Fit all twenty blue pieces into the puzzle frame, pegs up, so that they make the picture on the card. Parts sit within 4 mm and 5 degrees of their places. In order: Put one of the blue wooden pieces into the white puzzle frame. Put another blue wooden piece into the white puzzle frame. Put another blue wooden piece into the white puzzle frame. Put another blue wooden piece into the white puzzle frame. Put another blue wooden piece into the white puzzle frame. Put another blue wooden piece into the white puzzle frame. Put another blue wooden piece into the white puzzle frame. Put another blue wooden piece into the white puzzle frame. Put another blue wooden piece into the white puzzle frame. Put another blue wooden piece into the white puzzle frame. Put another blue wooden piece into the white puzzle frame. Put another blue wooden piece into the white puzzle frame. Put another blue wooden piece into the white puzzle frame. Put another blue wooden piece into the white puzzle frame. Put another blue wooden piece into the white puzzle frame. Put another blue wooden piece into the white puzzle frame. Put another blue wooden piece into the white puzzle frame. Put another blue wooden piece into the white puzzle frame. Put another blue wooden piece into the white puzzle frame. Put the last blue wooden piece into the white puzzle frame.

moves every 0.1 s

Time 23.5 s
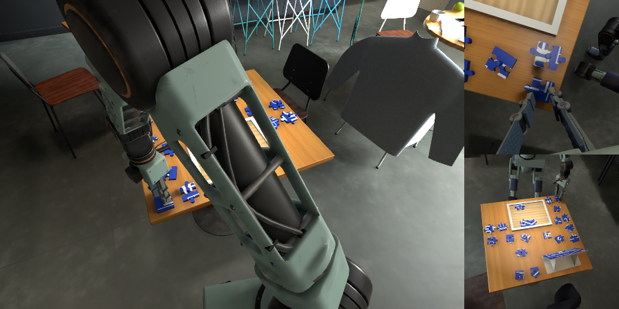C550 R443654340499600500579501438032e482519294

R500522499500500500468
R500513499
R500505500
hold
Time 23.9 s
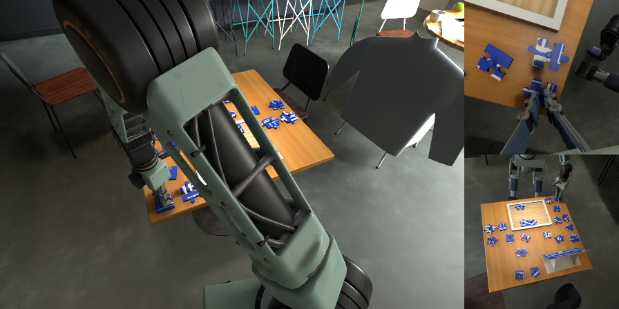C550 R443659340499600500579500439011e479522296

hold
R500493500
R500484500
R504477502
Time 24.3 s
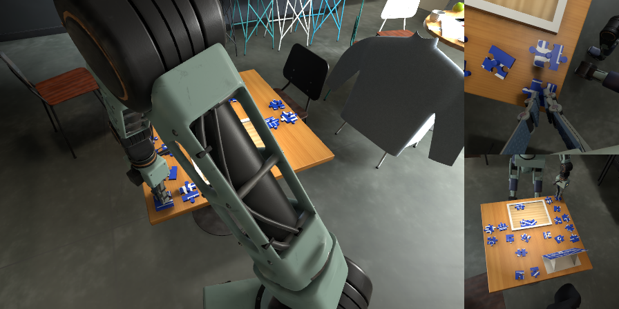C550 R443654340499600500579501438011e481520295

R508475506
R517478513
R525484521500499500500
R533492527
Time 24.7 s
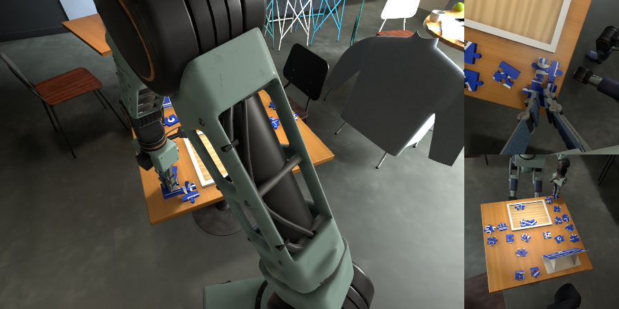C550 R452646346499600500579501439011e488516294

R539497531
R543500533
R542501532
R538501528500499499500
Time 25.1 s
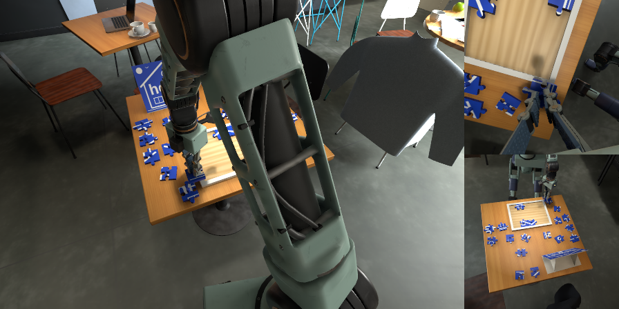C550 R470646360499600500580501439011e494516300

R532502524
R522504518
R514506512501500500500
R507510506
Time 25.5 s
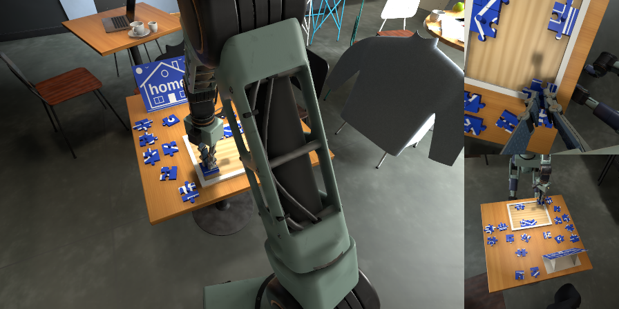C550 R479648367499600500580501440011e498517305

R503513502
R500513501
R499509501
hold
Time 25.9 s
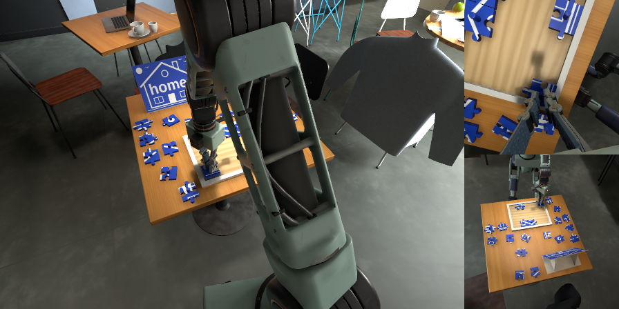C550 R479653367499600500580501440011e497520308

R500501500
hold
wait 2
R499502501
R499506500
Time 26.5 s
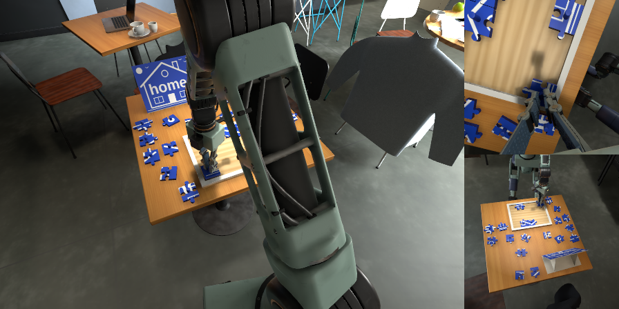C550 R479653367499600500580501440011e496520309

R499508498
R500507498
R500505499500500500520
R500504501
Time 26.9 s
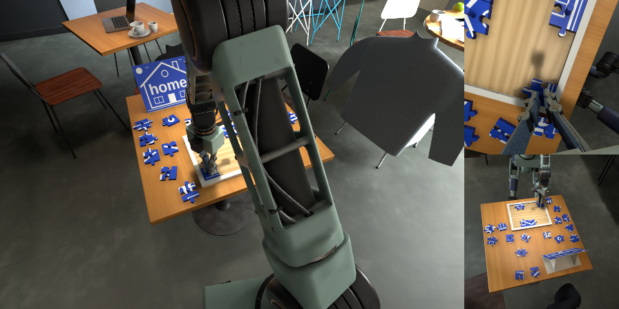C550 R479656366499600500580501440012e496521310

R500503501
R500502501
hold
hold
hold
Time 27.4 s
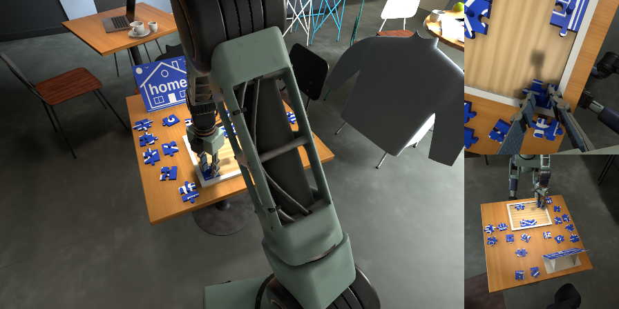C550 R479657367499600500580501440031e495522311

hold
hold
R500492500
R500483499500500500509
R495476500500502500500
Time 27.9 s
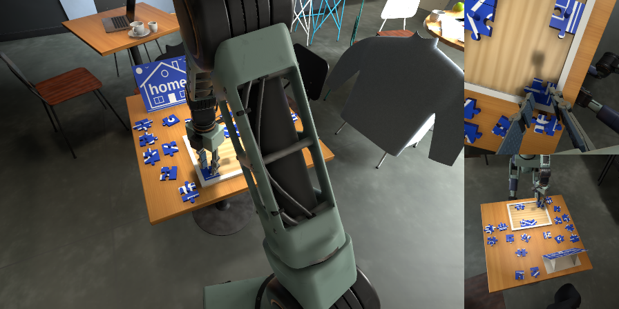C550 R479652367499600501580501440039e496520309

R488476500500505500500
R476482501500509500500
R465491501500514500500
R453497502499520500500
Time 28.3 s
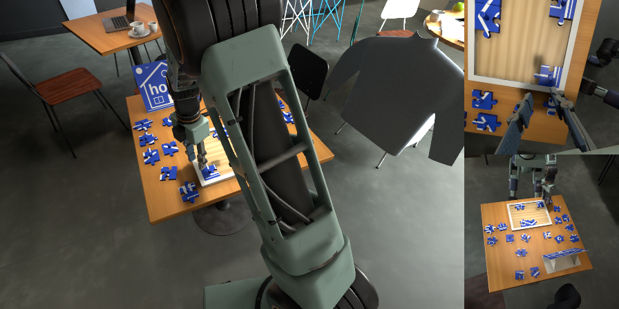C550 R467645368499600501568501427040e493519304

R444500503499523500500
R447501503500521500500
R454502502501518500500
R468504502501514500500
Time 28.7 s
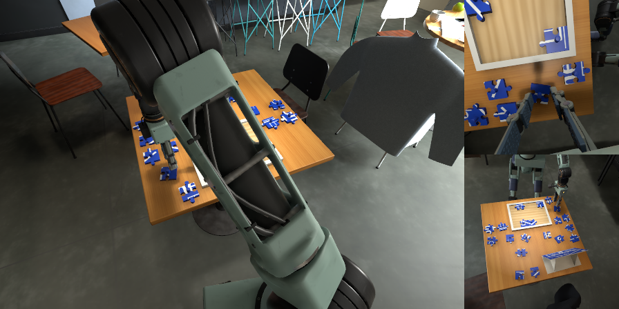C550 R445646369500600501544500410040e480526305

R479506502500509501500
R490504502500504501500
hold
R500500500
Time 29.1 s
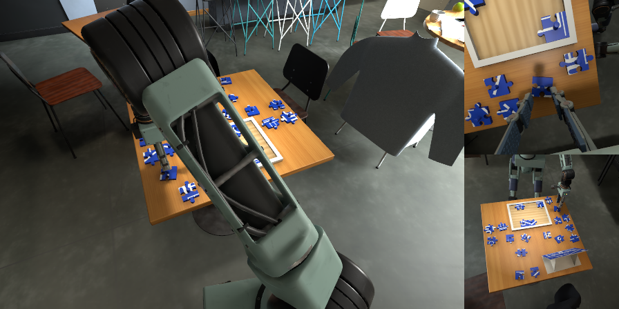C550 R441647370500600500538500408040e476529305

hold
R500502500500500500496
R500512500
R500522499500500500493
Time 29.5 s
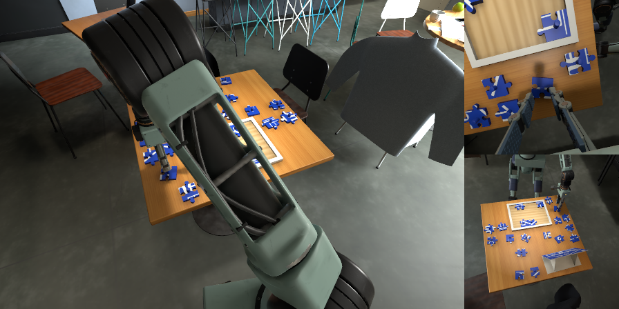C550 R441651370500600500538500408034e476530306

R501525499
R501521499500500501468
R501514499
R500506500
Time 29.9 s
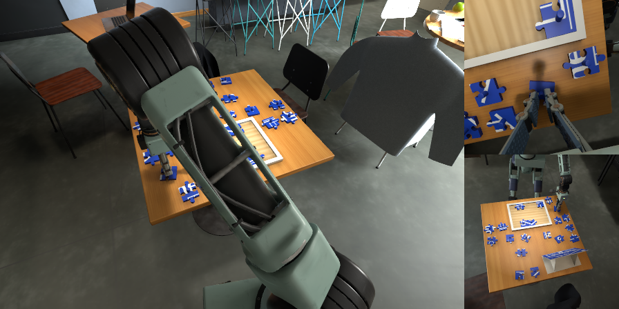C550 R442658369499600500538501408012e474534309

R500502500
hold
hold
R500494500
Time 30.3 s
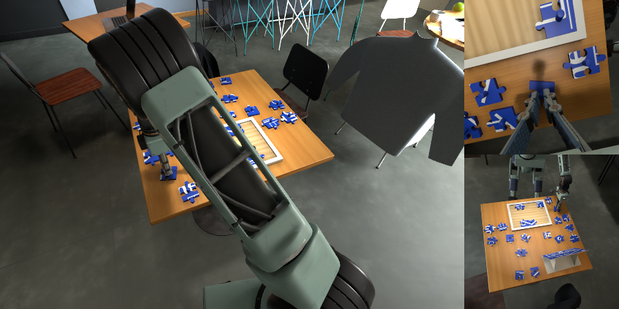C550 R442658369499600500538501408011e474534309

R500485500
R501476500501497500500
R503475500500491499500
R506478501500482499500
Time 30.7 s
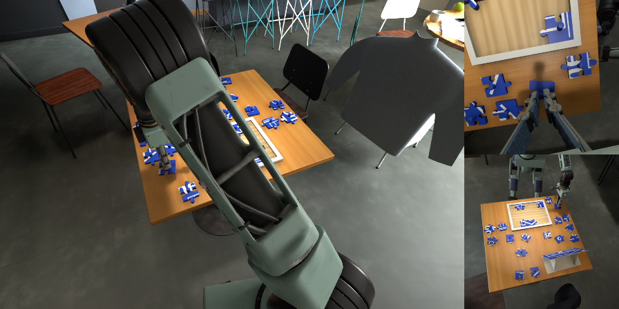C550 R443649369500600501547501412011e477529306

R509484503500473500500
R512491505500464500500
R514497505499458500500
R515500505499455500500
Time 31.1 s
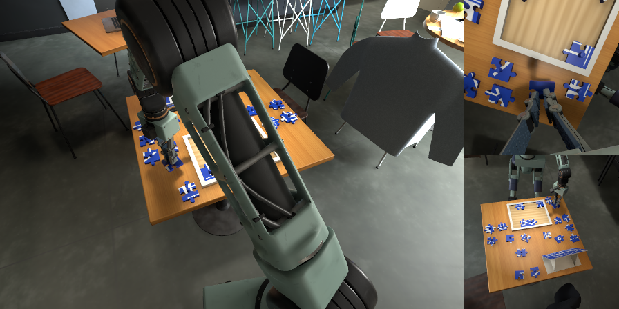C550 R448646371499600500587501450011e484526308

R515500506500454500500
R515500506500454500500
R515500506500453500500
R515500506500454500500
